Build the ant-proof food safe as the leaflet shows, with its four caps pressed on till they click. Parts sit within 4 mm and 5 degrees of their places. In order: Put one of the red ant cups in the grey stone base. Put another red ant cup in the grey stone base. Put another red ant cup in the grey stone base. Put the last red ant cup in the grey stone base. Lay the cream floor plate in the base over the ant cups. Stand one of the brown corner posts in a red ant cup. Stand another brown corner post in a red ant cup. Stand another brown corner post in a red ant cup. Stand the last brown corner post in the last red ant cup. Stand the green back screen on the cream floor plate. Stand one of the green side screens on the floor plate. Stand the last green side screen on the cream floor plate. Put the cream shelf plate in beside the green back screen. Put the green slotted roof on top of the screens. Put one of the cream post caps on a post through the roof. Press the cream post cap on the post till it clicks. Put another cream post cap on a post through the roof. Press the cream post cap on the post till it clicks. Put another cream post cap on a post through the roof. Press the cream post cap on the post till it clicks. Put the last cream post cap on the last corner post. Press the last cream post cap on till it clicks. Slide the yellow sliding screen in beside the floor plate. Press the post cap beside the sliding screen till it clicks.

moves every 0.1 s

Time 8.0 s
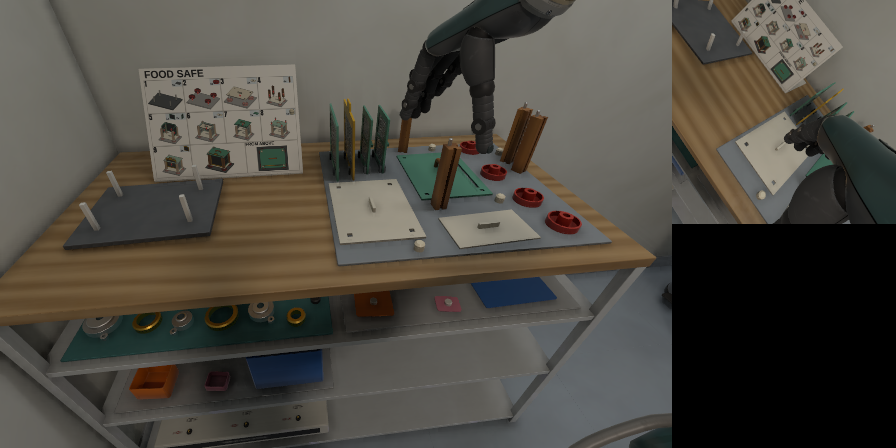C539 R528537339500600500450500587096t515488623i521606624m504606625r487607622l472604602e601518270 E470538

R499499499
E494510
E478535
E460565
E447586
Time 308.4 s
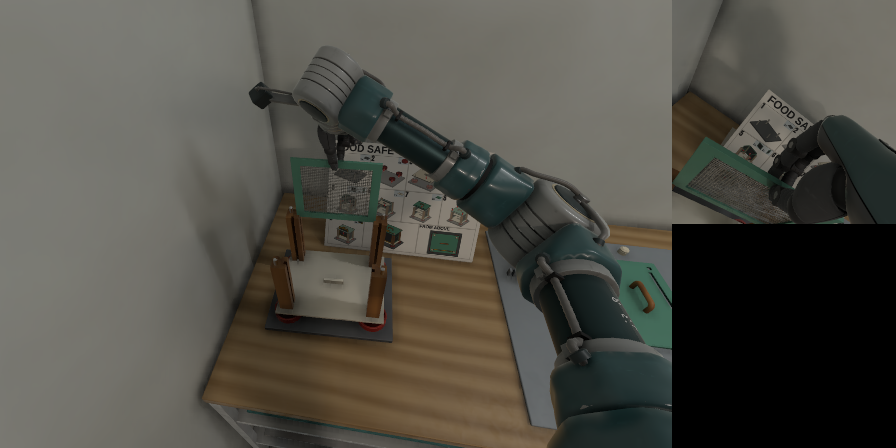C547 R497593378502600504517495598001t514538624i524553625m506554625r490543556l478542550e561574314 E493546

R499506498
R499508499
R499511499
R499512498t503517494m500494498
R499513498
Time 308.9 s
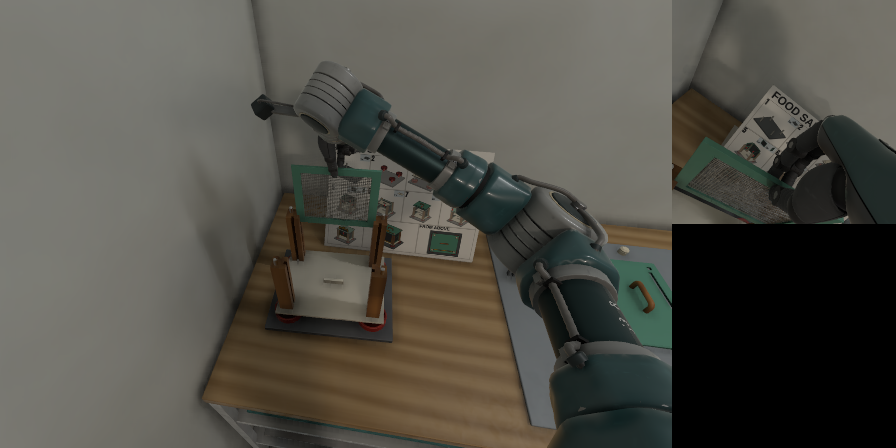C547 R497597378502600504517495598001t514538624i524553625m506554625r490543556l478542550e561577313 E493546

R499514498
R499514499
R499513499
R499512499
R500512498
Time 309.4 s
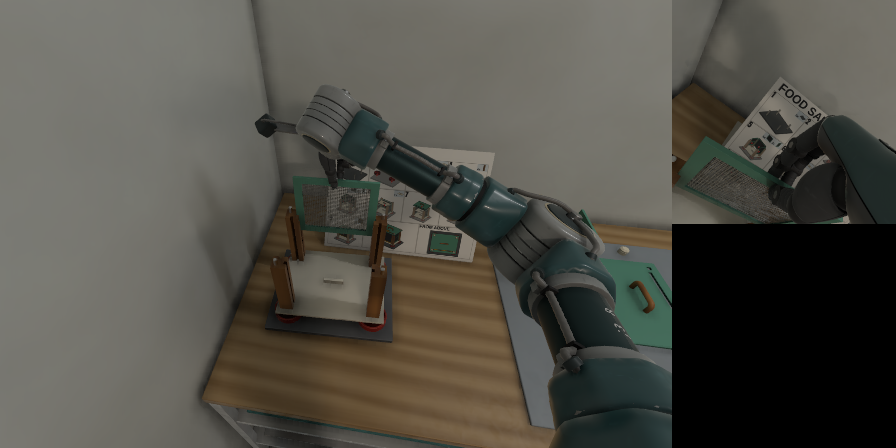C547 R497604378502600504517495598001t515538624i524553625m506555625r490543556l478542550e562581312 E493546

R499512498
R499514498
R499514498
R499513499
R499513499m499493496e502503499
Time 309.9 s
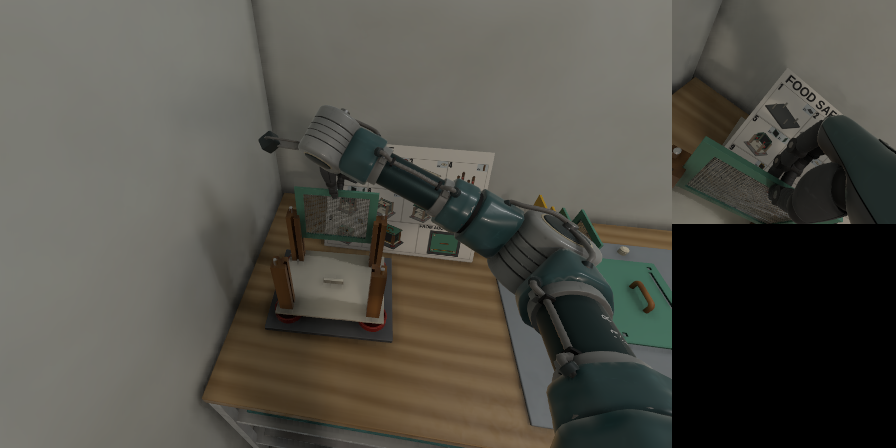C547 R497611378502600504517495598001t515538624i524553625m506555625r490543556l478542550e563584311 E493546

R500514499
R501513499
R500513498
R499513498
R499513499
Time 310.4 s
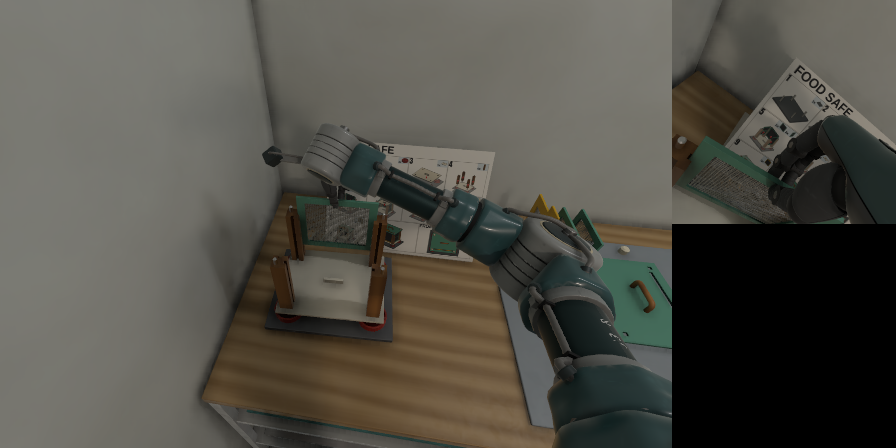C547 R497618377502600504517495598001t515538624i524553625m505554625r490543556l478542550e564586310 E493546

R499513500
R498513499
R498512498
R498512497
R499512498
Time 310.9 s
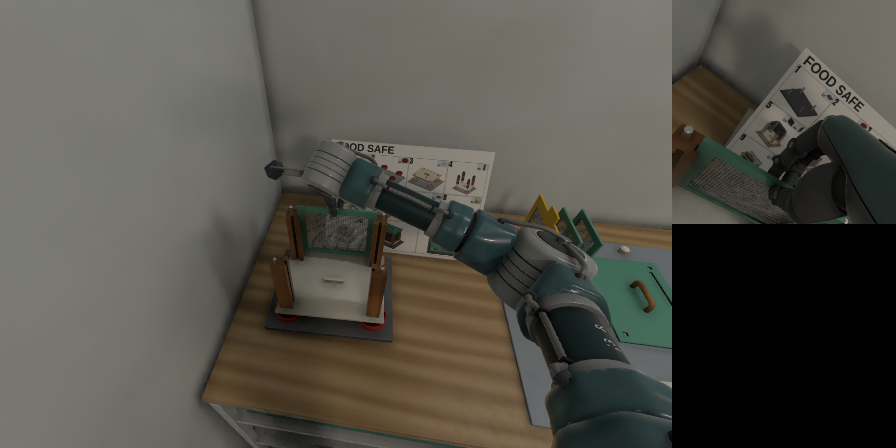C547 R497624378502600504517495598001t515538624i524553625m505554625r490543556l478542550e563590309 E493546

R500510498
R500507499
R500505499
hold
hold
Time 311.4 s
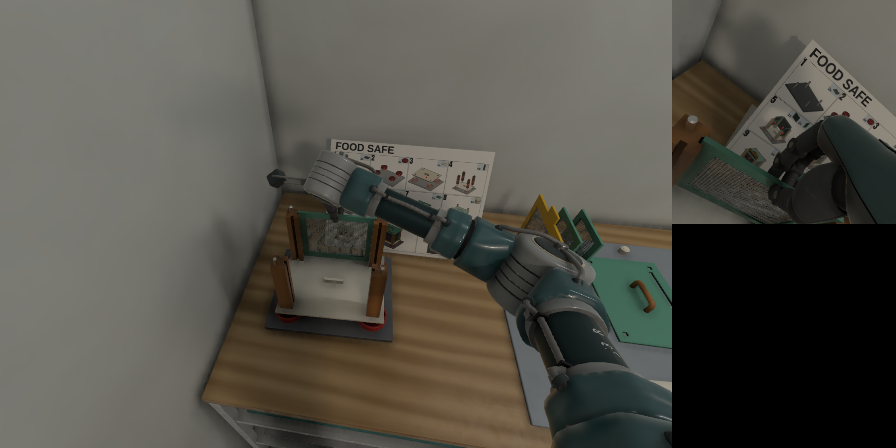C547 R497629378502600504517495598001t515538624i524553625m505554625r490543556l478542550e563591308 E493546

hold
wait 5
R499500499
R499501500
R498502500
R498503499
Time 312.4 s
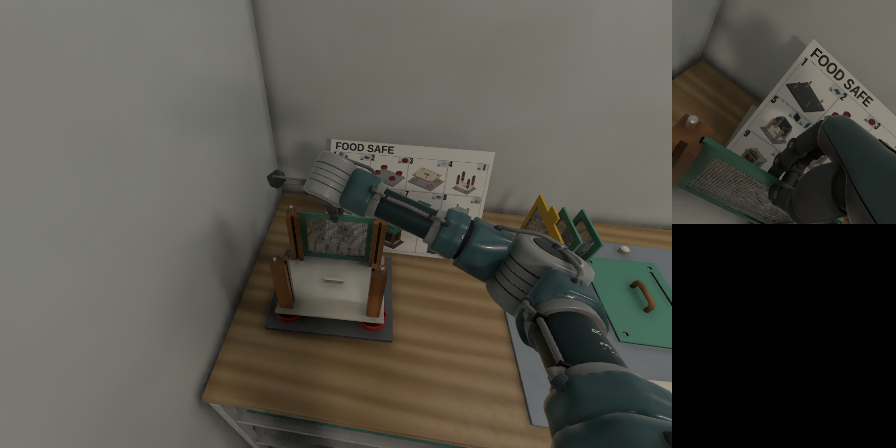C547 R497629378502600504517495598001t515538624i524553625m505555625r490543556l478542550e563592308 E493546

R499503499
R499502499
R499501499
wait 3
Rt501508498i499496499m500497499
Rt500499500i500499500m500499500
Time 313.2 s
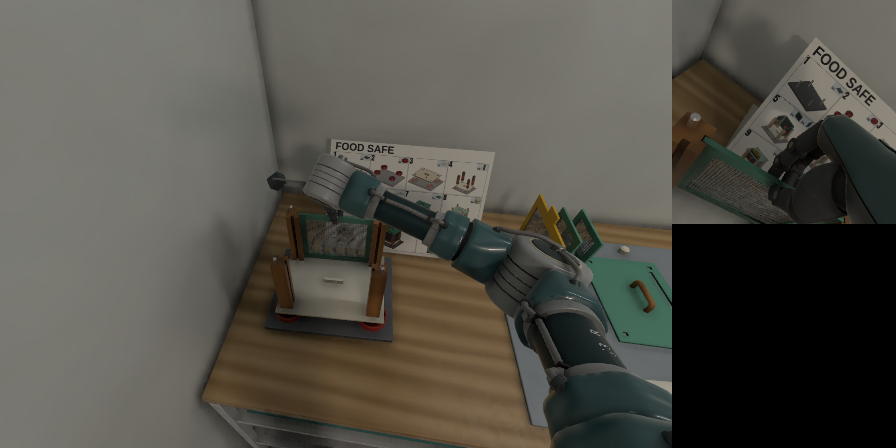C547 R497631378502600504517495598001t515538624i524554625m506555625r490543556l478542550e563592308 E493546

Ri500501500m500501500
Rt500499500i500502500m500502500
Rt500499500i500503500m500503500
Rt500498500i500503500m500503500
Rt500497500i500503500
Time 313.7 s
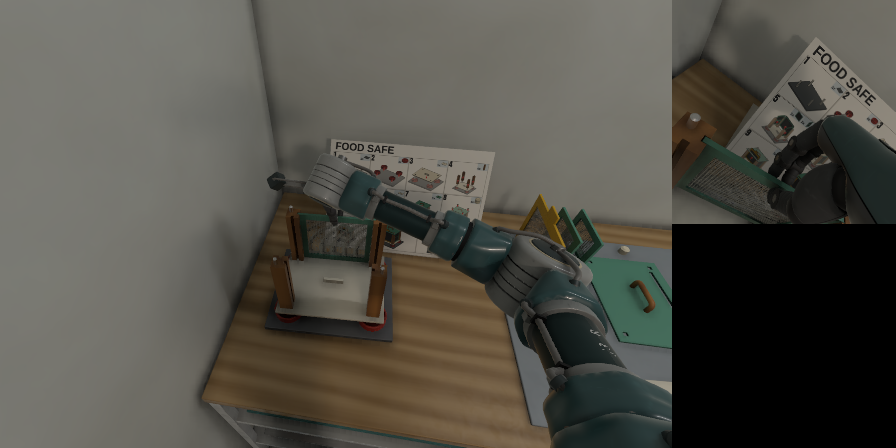C547 R497631378502600504517495598008t514535625i524557625m506558625r490543556l478542550e563592308 E493546

hold
Rt500499500i500502500m500501500r500499502l500499501
Ri500502500r500498506l501498505
Rt501500500m501501500r500499504l500498504
Rr500497504l501499506
